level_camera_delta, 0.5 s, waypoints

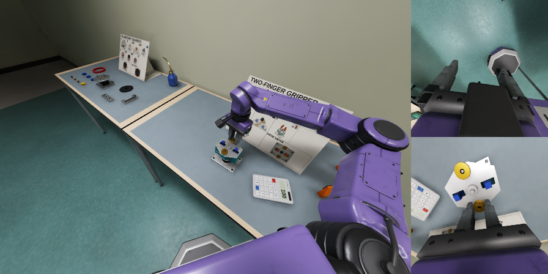R 125 449 391, 1 100 0, -64 0 76, 25. L -554 290 133, 0 100 0, 97 0 26, 94. Base. Head -15 48. Camera 1364, 0 74 67, 100 0 0

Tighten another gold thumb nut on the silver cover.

R500502500500639500475 L500500500 B500500500
